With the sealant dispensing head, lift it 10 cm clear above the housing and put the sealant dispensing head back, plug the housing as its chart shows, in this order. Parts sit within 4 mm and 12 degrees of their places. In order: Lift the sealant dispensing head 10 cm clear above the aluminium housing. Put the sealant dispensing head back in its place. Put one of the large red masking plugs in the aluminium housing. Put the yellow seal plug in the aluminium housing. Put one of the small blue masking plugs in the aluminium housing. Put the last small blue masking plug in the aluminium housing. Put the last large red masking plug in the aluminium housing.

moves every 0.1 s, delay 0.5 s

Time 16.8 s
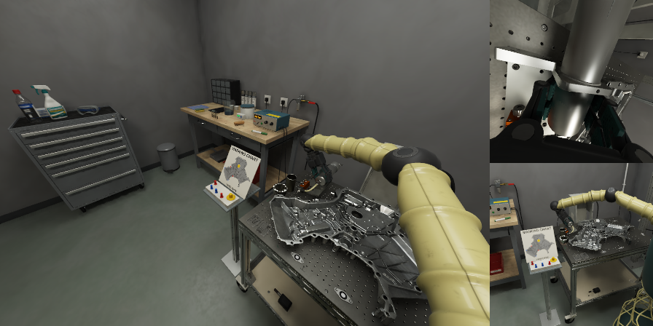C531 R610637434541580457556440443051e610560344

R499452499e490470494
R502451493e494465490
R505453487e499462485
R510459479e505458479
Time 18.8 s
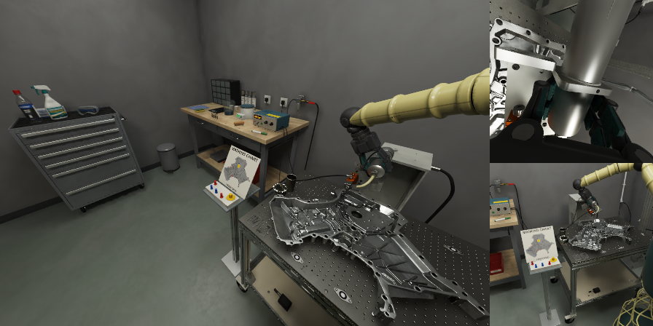C531 R635591387545576454553435445051e626503304

R498495500501500501500
R498495500
hold
hold
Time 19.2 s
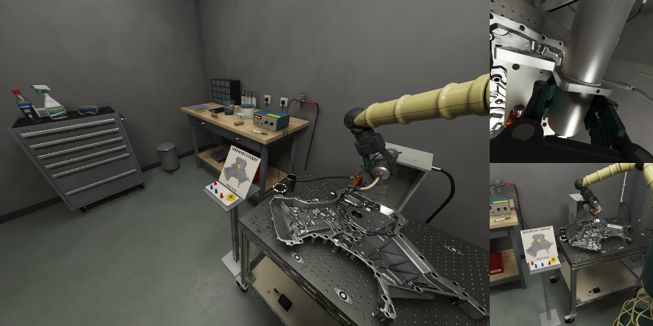C531 R636591384545576453553435445051e628502300

hold
hold
hold
hold
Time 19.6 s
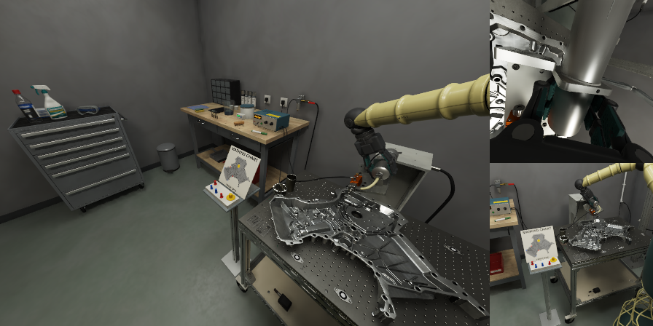C531 R636591384544577454553436445051e628502300

hold
hold
R492494510
R486494522
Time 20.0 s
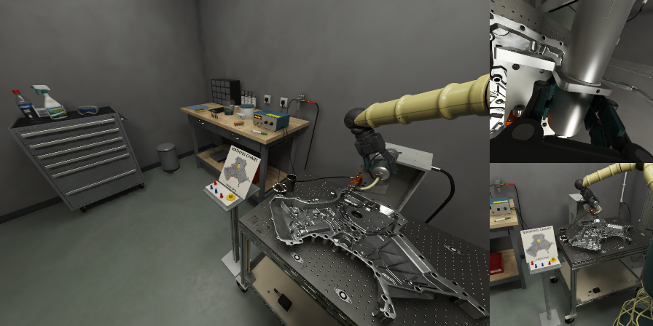C531 R636591384544577454553436445051e628502300

R480496533
R477496539
R476495540
R476495540
